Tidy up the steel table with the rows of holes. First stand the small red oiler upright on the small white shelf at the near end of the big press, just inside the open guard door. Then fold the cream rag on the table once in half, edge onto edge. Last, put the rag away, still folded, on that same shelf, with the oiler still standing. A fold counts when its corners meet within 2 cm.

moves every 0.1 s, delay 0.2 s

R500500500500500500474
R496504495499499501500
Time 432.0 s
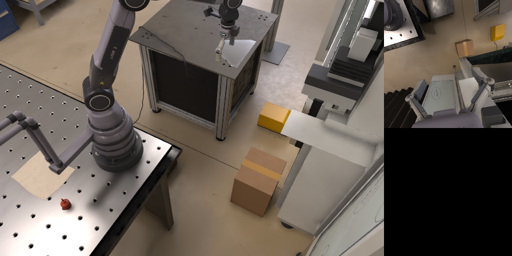C551 R524659461499600499550501587092

R489511486498497503500
R481519477496496505500
R474526470494494506500
R470528466494493507500
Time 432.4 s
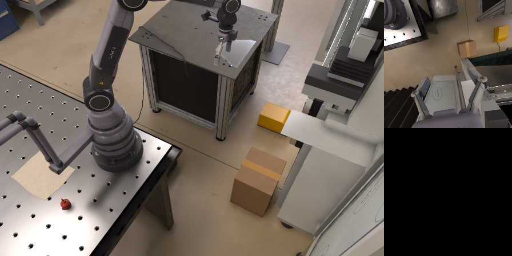C551 R520664456495600496546506588072

R468528466494493508500
R467528466494492509500
R466529467494491509500
R465529468494491510500
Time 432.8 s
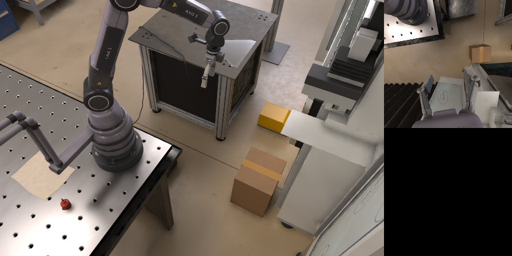C551 R506676441484598486535518592066

R466528469495491510500
R466529469495491511500
R465529470495491512500
R464528470496491513500
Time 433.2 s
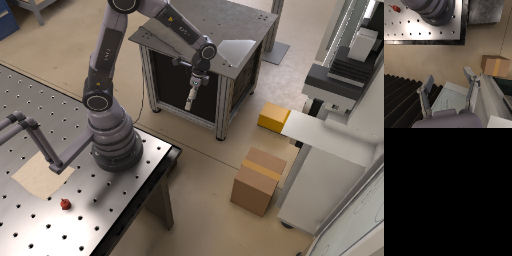C551 R491689427472593476518530594066

R463529471496491514500
R463529471497491515500
R463527472498491516500
R462527473499492517500
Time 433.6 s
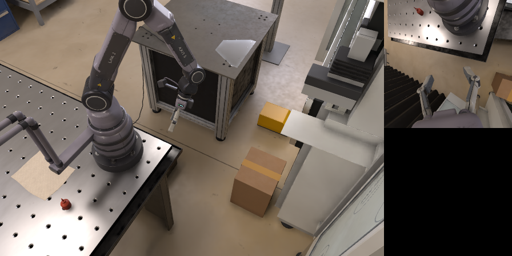C551 R474702414457584466498536593066

R462527474501493517500
R461526475502493517500
R462525476503494517500
R461526476504496518500
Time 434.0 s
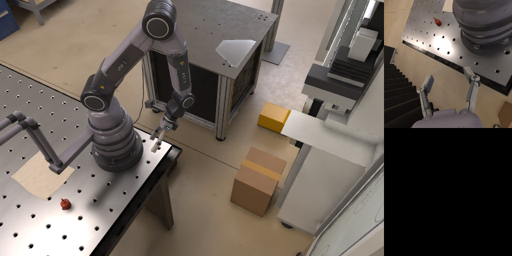C551 R457714402441571461478532592066

R459526476505497517500
R458525477506498516500
R457525477506499515500
R457525478506499514500
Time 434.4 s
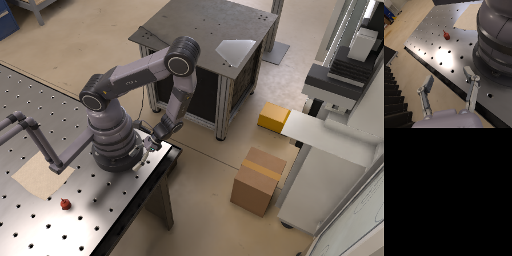C551 R439725392426557463467516593066

R456524479506499512500
R455523479504499510500
R455522480503499508500
R453522482502498506500
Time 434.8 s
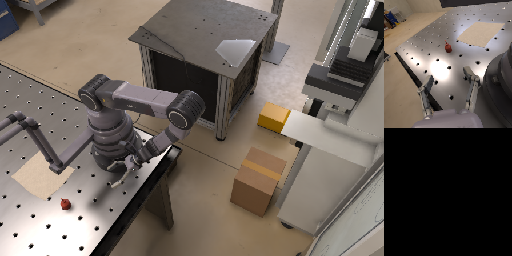C551 R420736383417545467464501593066

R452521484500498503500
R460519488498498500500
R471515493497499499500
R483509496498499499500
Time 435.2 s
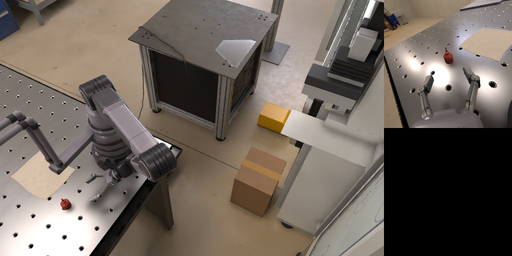C551 R400745377416542467462498593066

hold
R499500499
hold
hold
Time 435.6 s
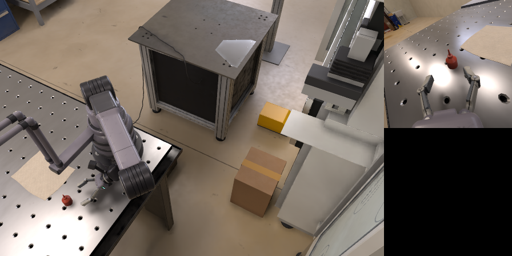C551 R396748376416542465461500592066

hold
R502500506500505499500
R503501512500510499500
R500503515500514500500
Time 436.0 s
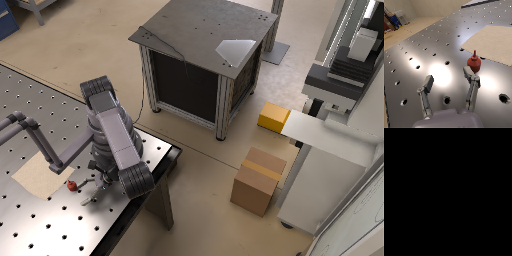C551 R396748377415543468464500593066

R496505517500516500500
R494505514500514500500
R494504510500510500500
R496502505500505500500
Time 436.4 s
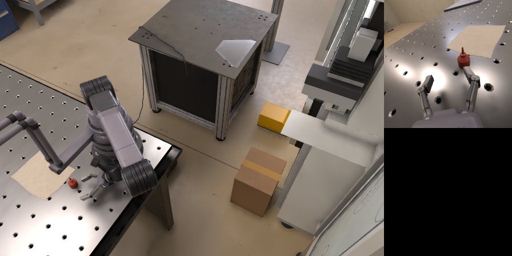C551 R395749383411542486485500599066

R499500501500502500500
R500500500
hold
hold
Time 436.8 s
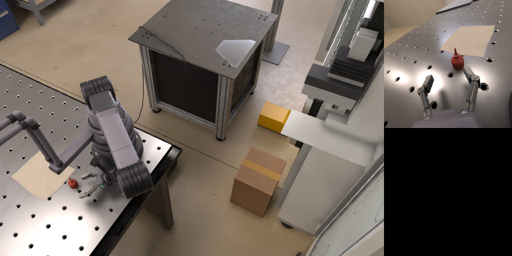C551 R394750385410542491490500599066

hold
R493503504
R486506509
R478508510
R473509508
R476508505
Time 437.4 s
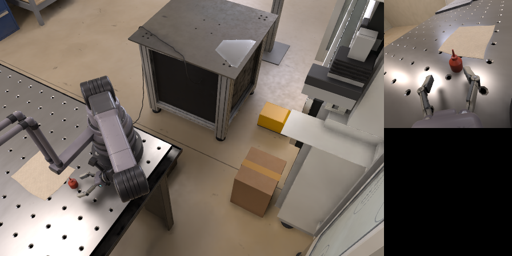C551 R390752387410542490489500599066

R482505501
R491502499
R497500500
hold
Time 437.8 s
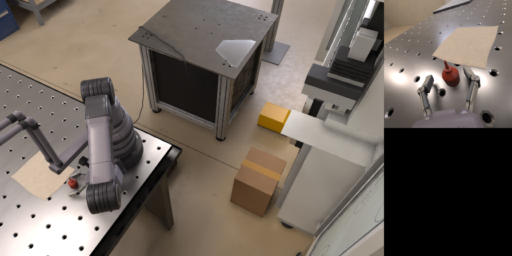C551 R380755388410543491490500599066

hold
R500500500500500501460
R500500500500500501460
R500500500500500500460
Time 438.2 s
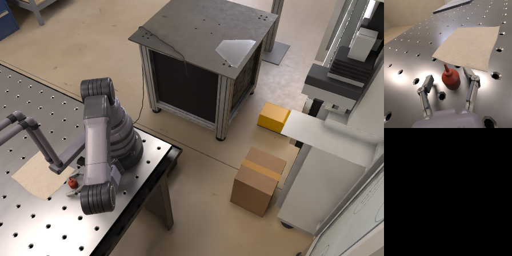C551 R380754388410543490489500599066

R500500500500500500460
R500500500500500500460
R501500500500500500460
R501500500500500500466
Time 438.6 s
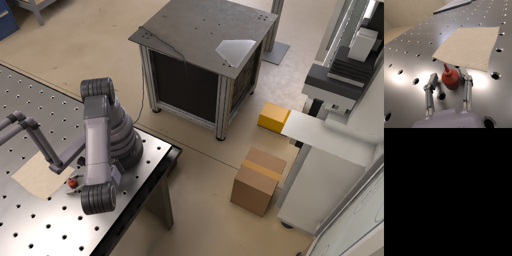C551 R380754389410542490489500599039

R500500499
hold
R500500500
hold
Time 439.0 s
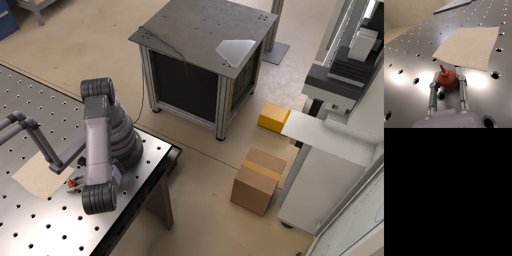C551 R380755388410542490489500599029

hold
R508491497501499501500
R517480493501499502500
R527473491501498502500
R536469489501496502500
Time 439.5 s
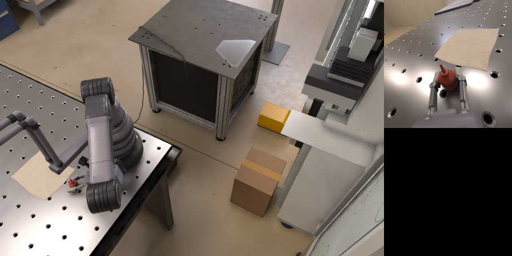C551 R384750387409541490488499599029

R543470489500494501500
R546475490499492499500
R549479492499488498500
R550482493499486498500
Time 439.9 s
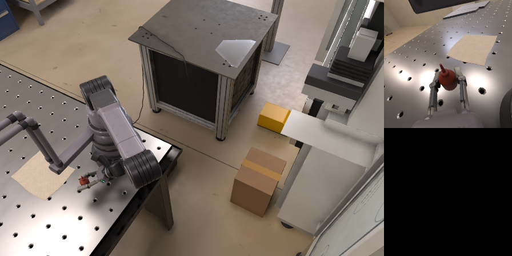C551 R402738382410540481479499598029

R549484496499484498500
R547485499500482499500
R545487502501481499500
R543489503500482499500
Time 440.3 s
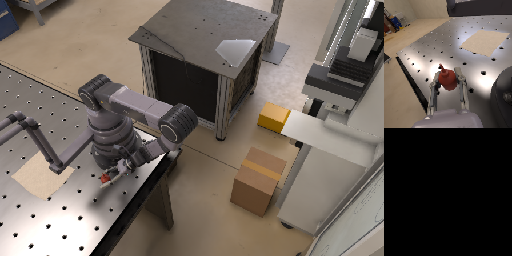C551 R423730381418542460456501590029

R541490504500482500500
R540491506500482500500
R540492508500481500500
R540493509500481500500
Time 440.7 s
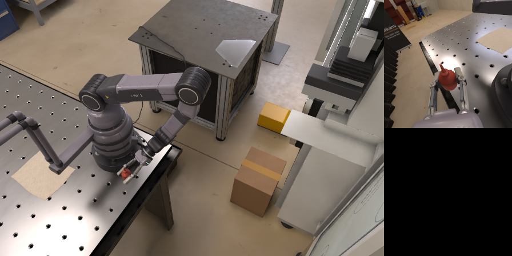C551 R442726383433542439433501574029

R540494511501482500500
R540495513501482500500
R541495515500482500500
R541495516500482500500
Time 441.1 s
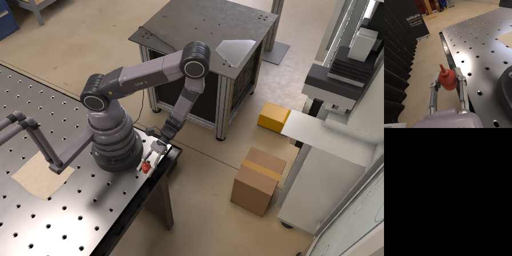C551 R460723388453543423415500552029

R541495518500481500500
R542496520500481500500
R542497522499481500500
R543497523500481500500
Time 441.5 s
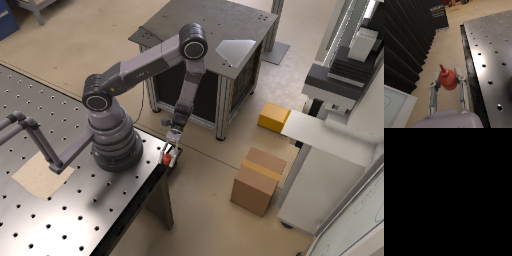C551 R478721395476543413404500527029

R544496525500481500500
R544497527500482499500
R544498529500482499500
R544498530500481500500
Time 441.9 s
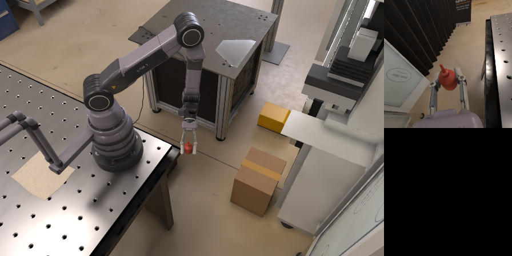C551 R497720407501542409400500499029

R543497531500482500500
R543498532500482500500
R543498533500482500500
R542498533500482500500
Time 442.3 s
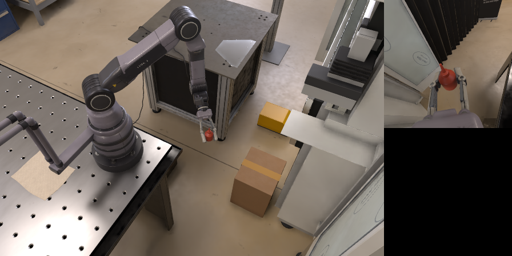C551 R516719420526542413404500472029

R543499534500482500500
R543499534500482500500
R542499534500483500500
R542500534501483500500
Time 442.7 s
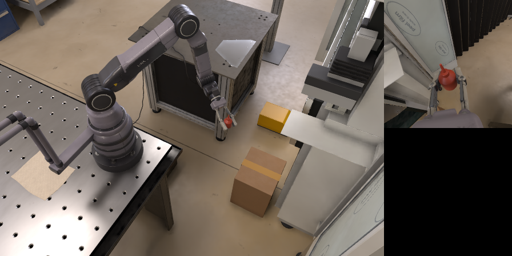C551 R535718435547542423415500447029

R543501534501483500500
R542500532501483500500
R544501531501482500500
R546501529501483499500
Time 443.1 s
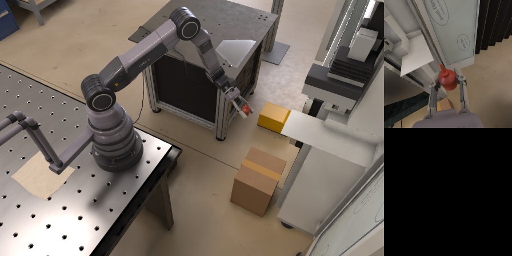C551 R554718450565543437431500428029

R547501524500483499500
R548501519500484499500
R539501511500487500500
R528500504499491500500
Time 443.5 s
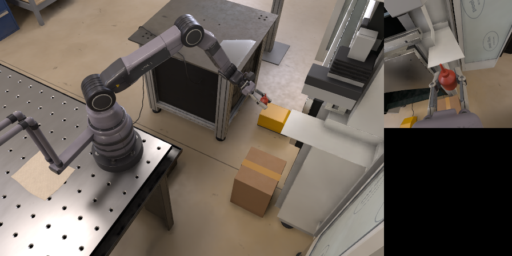C551 R574719461579543456451500413029

R514500501
hold
hold
R500500499
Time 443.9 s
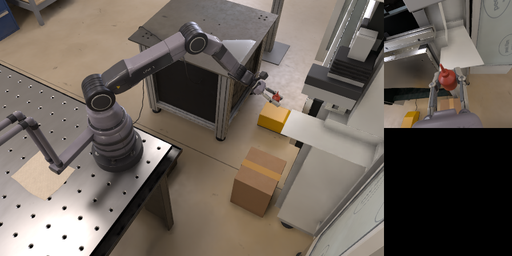C551 R582719462582542462458500409029

hold
R504501497
R512504492
R520507486
R527509481
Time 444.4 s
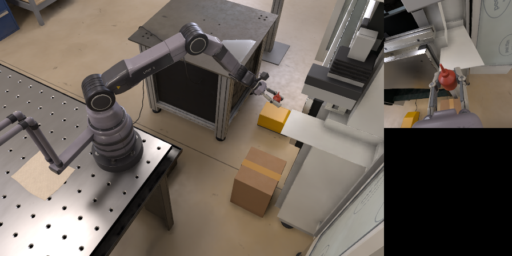C551 R584719461582542462458500409029

R531511479
R532514479
R527515483
R517514490
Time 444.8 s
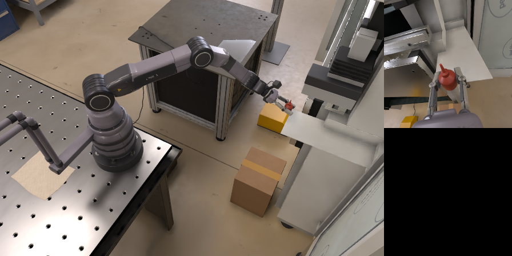C551 R597725452582543461457500409029

R509512495
R503508498
R501505500
R500503501
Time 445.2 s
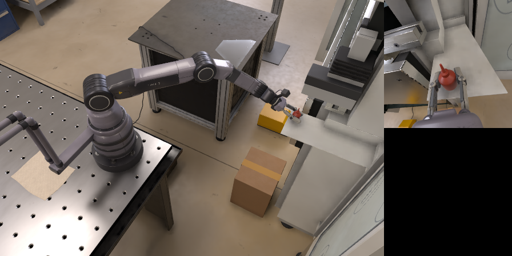C551 R602730449582542461458500409029

R500502501
hold
hold
R500501500500500500527
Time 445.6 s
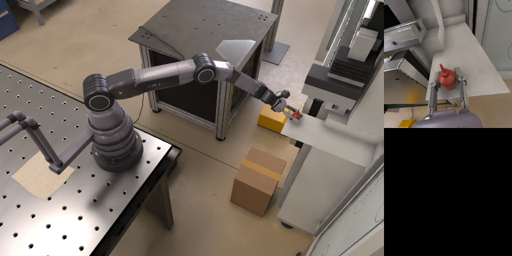C551 R602731449582542461458500409029

hold
hold
R500500500
hold
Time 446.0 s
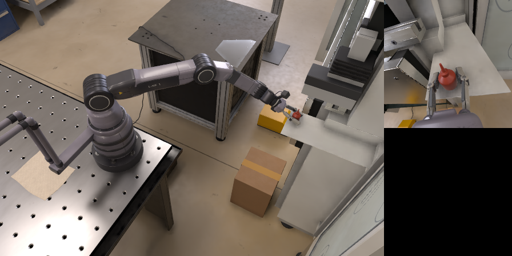C551 R602731449582542461458500409045

hold
hold
R489497505500500500484
R476494510
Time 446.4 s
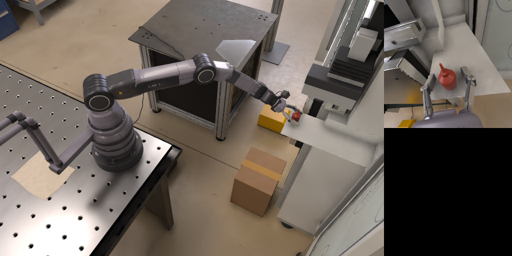C551 R602731449582542461458500409056

R464492513501502500500
R456491512501505500500
R451492502501510501500
R450494489502515501500
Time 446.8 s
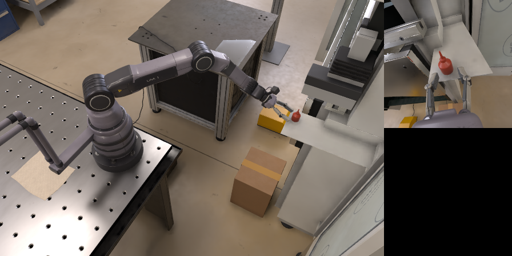C551 R588727454581542459455501411040

R451496479501517501500
R453497473500517501500
R454498470500517501500
R455499469500517501500
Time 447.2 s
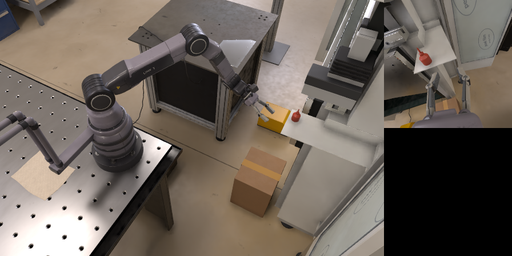C551 R566725447569544443436501423040

R456499468499517501500
R456500467499517501500
R457501466499517500500
R457502466499516500500
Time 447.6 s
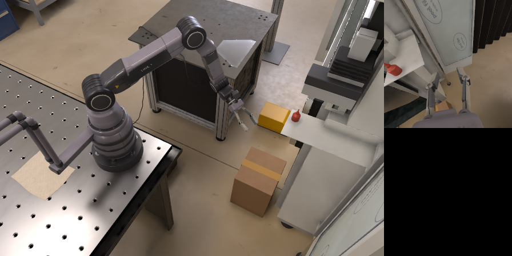C551 R547725433553544428419500441040

R456503466499516500500
R456503467499517500500
R457503468499517500500
R456504468499517500500
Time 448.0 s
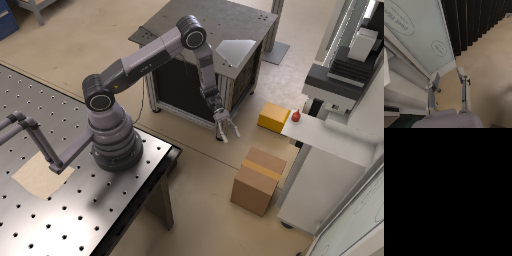C551 R528726418535543417408500462040

R455505469500517500500
R455505471500517500500
R455506472500517500500
R454506472500518501500
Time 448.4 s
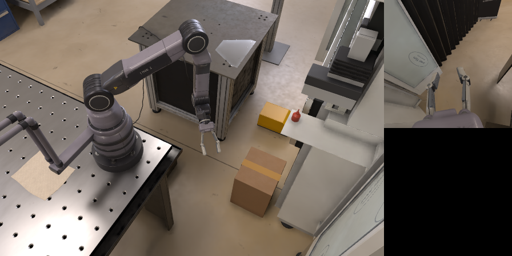C551 R508727405513542410401501486040

R454506474500518501500
R454507476500518500500
R454508478500518500500
R454508481500519500500
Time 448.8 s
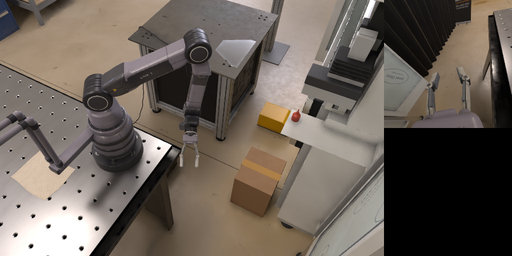C551 R488730393488542410401500513040

R454508483500519500500
R455509485501518500500
R455509487501519500500
R457509490501519500500
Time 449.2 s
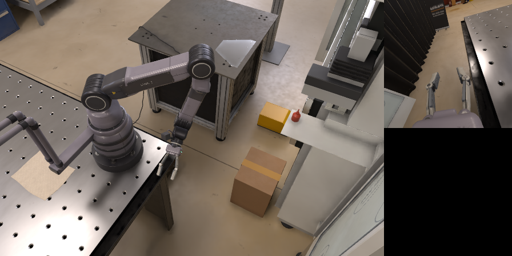C551 R467734386464543417408500540040

R457510492501518500500
R458510494501518500500
R458509496501519501500
R459510498501519501500
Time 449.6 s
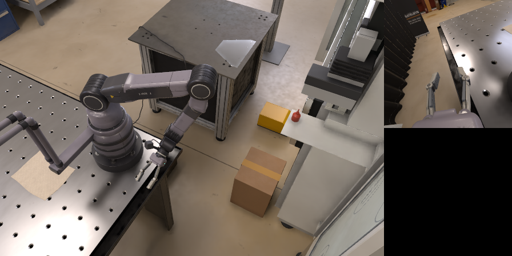C551 R448738382443544431423500564040

R460510500500518500500
R461509502500518500500
R460509504501518501500
R461509505501518501500
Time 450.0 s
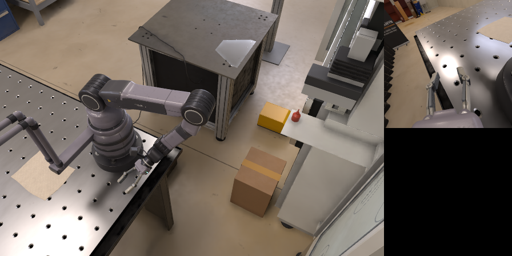C551 R430742382425544450444499583040

R462508507501519501500
R462508509501519501500
R462508510500518501500
R462508511500518501500
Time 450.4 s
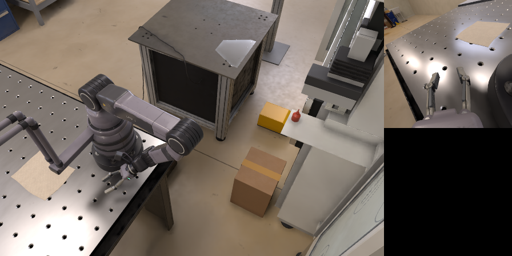C551 R414746385414543474469497595040

R463507513500518501500
R464506514499518501500
R464506516498518502500
R465506517498517502500
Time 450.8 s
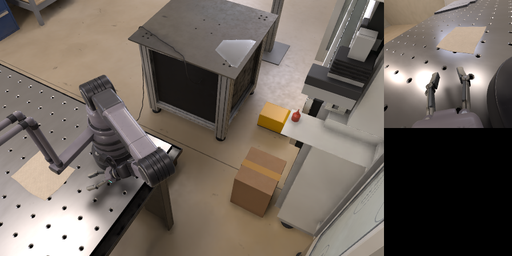C551 R397749390409542498497497600040

R473505514498514501500
R483504510499510500500
R491502505
hold
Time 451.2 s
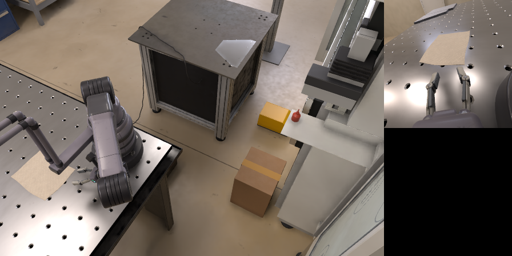C551 R385752397410541517518500598040

hold
hold
R484503506500502501500
R470506512500504502500
R472507511
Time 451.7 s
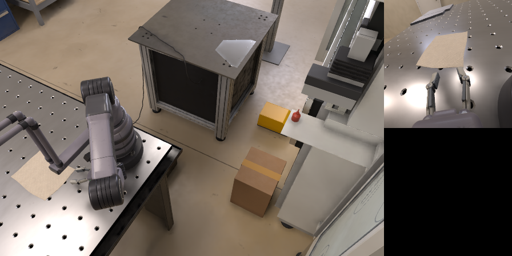C551 R384752397410541518519500598040

R481506506500501501500
R491505502
R497505501
R500505500
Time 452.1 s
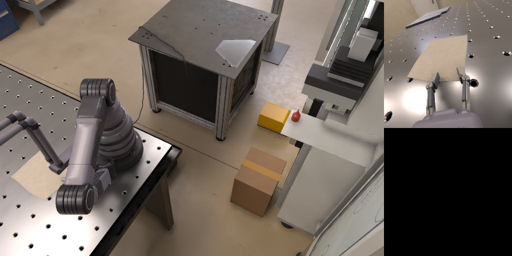C551 R373755401410539522523500597040

R500506500
hold
hold
R500505499499501498497
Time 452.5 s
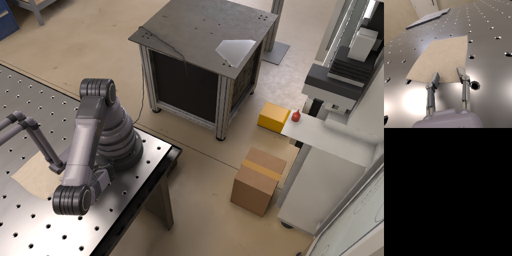C551 R373755401410538521523500597041

R501503498499501498509
R508503494
R516503489500502499500
R524503481500504499500
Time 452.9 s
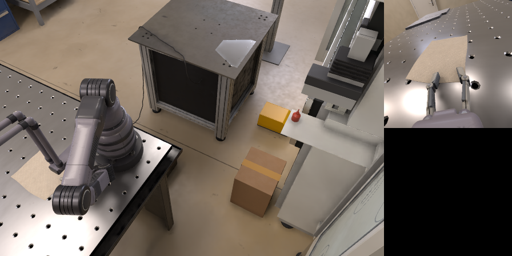C551 R373755401410538522524500597040

R529503474499507499500
R530503470499510499500
R529503468499512498500
R527504465499514498500
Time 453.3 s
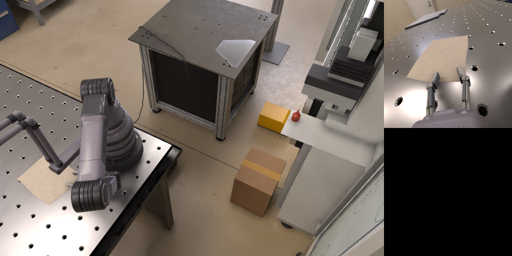C551 R383755392412537529531500595040

R524504464499516498500
R521503465499518498500
R519503465498519498500
R517503466498518498500
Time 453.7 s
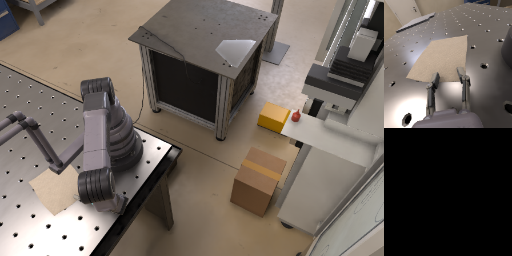C551 R394755378421537548551500586040

R515503468499518499500
R512503470499518499500
R511503471499519499500
R510503472499519499500
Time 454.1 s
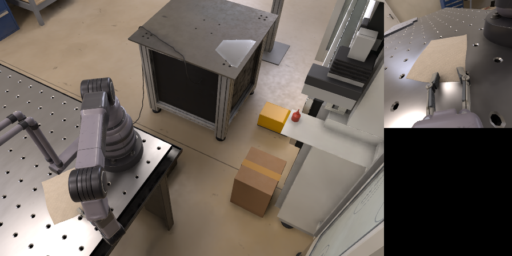C551 R400755364437538568573500568040

R509503474498518499500
R508503474498518499500
R508503475499518499500
R507503476499519499500
